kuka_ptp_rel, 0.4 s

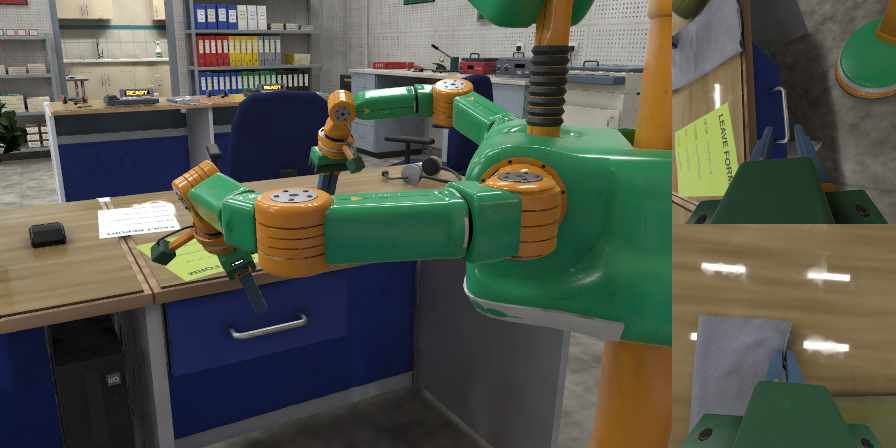R joints 119 52 -122 77 -92 76 -111, 468 -356 153, 27 -26 -93, -72 -70 -1, 5. L joints 89 33 -88 74 115 -69 -104, 436 38 124, 0 -56 -83, -64 64 -43, 30. Torso joints 580. Camera 67 771 476, 30 -91 -29, -95 -31 -1

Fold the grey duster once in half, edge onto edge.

R: PTP_REL {A1 -0.62, A2 -1.50, A3 0.37, A4 -1.65, A5 0.58, A6 0.09, A7 -0.14}
R: GRIP(9.0)
L: PTP_REL {A1 0.01, A2 0.02, A3 0.00, A4 0.06, A5 -0.01, A6 0.01, A7 0.04}
